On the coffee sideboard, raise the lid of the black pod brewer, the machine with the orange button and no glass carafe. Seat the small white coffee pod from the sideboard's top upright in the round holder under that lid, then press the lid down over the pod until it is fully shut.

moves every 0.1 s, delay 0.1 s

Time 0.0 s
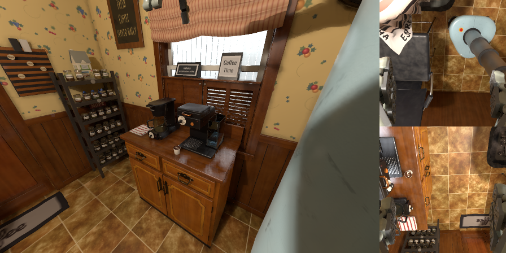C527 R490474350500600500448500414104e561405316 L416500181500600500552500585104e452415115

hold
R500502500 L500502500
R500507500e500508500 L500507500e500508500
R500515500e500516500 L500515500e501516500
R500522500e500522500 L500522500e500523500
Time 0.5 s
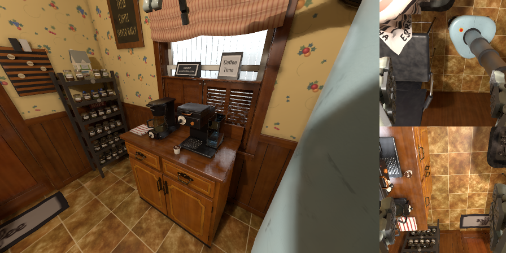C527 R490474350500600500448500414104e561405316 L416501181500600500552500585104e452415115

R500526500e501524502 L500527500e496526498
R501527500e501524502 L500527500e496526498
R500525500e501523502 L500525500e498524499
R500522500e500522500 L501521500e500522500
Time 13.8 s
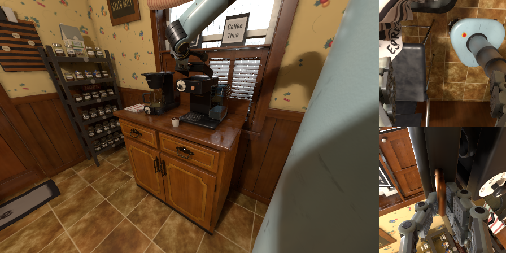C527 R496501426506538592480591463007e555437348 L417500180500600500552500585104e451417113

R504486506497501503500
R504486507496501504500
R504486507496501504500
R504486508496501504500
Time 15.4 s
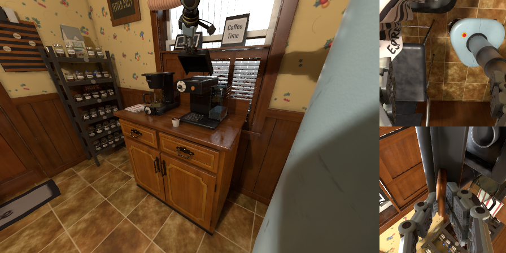C527 R501482436497563578465572440008e565434344 L417500181500600500552500585104e452416115

R505498511498501502500
hold
R503502507
hold
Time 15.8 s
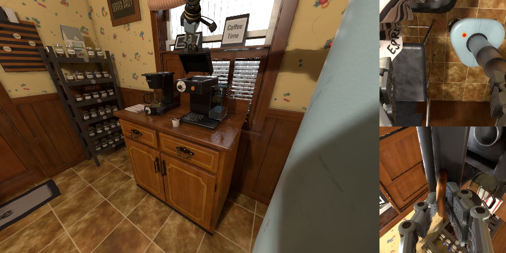C527 R502480438496565576464570438008e565434344 L417500181500600500552500585104e452416114

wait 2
R502502505
R502499504500502500500
R502497503
R502496504
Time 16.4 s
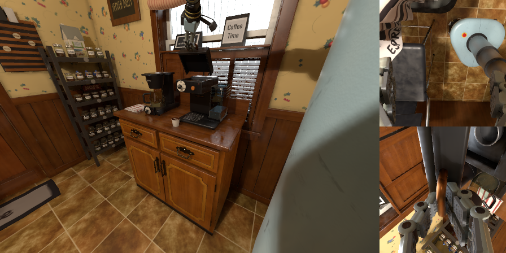C527 R502480438496566575464569437008e565433343 L417500181500600500552500585104e452416114

R502495504500501500500
R503495505500501501500
R503495505
R503495505501501501500
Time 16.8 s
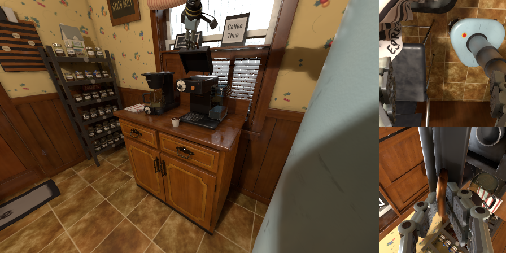C527 R503478439495567574463568436008e564433343 L417500181500600500552500585104e452417114

R503495505
R503495505501501501500
R503495506
R503495506500501501500
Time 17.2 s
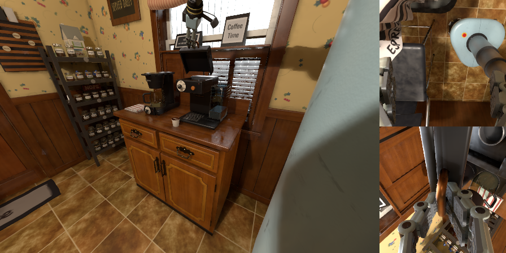C527 R504477440495568573462567435009e564433343 L417500181500600500552500585104e452417114

R504495506
R504495506
R503496506501501500500
R503496506500501501500
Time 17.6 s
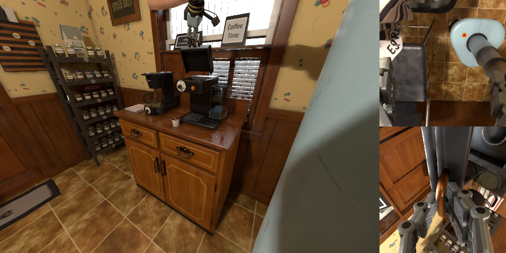C527 R505476442494569572462565434009e563432343 L417500181500600500552500585104e452416114

R504496506
R504496506
R503496506501501500500
R503496506500501501500
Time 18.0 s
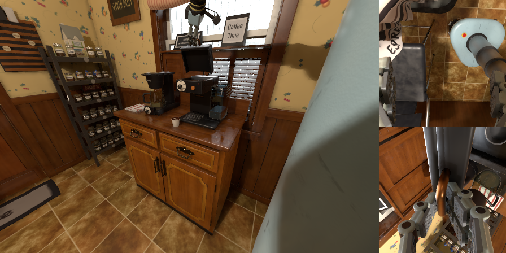C527 R506474444493570571461564433009e562432343 L417500181500600500552500585104e452416114

R503496505
R503496506
R504496506501501500500
R504496507500501501500
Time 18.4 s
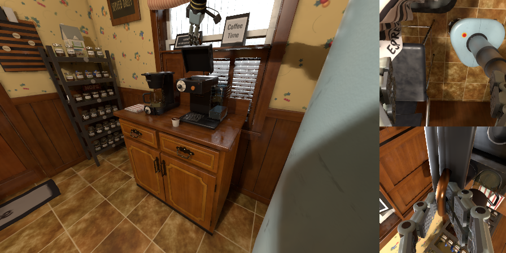C527 R507473445493571570461562432009e561431343 L417500181500600500552500585104e452416114

R503497506
R503497506 L501500500
R504497507501501500500
R504497507500501501500
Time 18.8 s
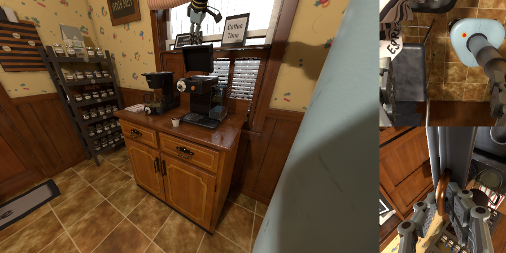C527 R508472447492572569460561431010e559431343 L417500181500600500552500585104e452417114

R503498507
R503498506501501501500
R504498506
R504498507500501501500
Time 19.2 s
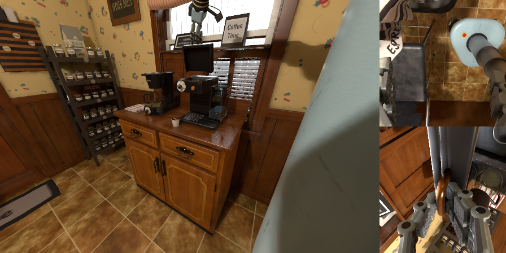C527 R510471449491573568459559431010e558431344 L417500181500600500552500585104e452417114

R504498507
R504499507500501500500
R504499507
R504499507500501500500
